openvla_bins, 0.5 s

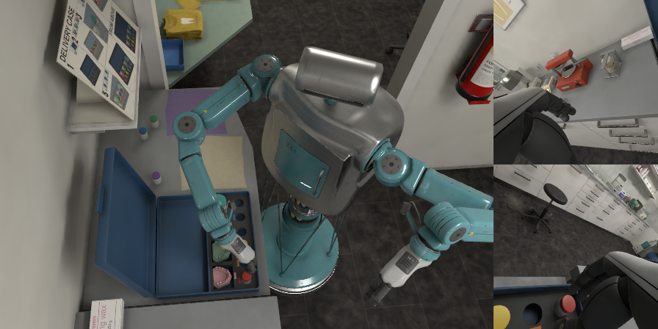R -13 304 1415, -4 54 84, 76 56 -33, 38, tips 15 20 125, 21 73 126, 4 73 125. L 325 278 1065, -4 54 84, 71 -58 40, 96, tips 15 12 123, 21 -106 124, 4 -106 125. Base. Camera 1454, 4 -54 -84

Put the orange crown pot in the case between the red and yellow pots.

127 125 128 128 130 129 102 128 128 128 128 128 128 128 128 128 128 129 130 128 128 128 255 128 128 128 128 128 128 128 128 128 128 128 128
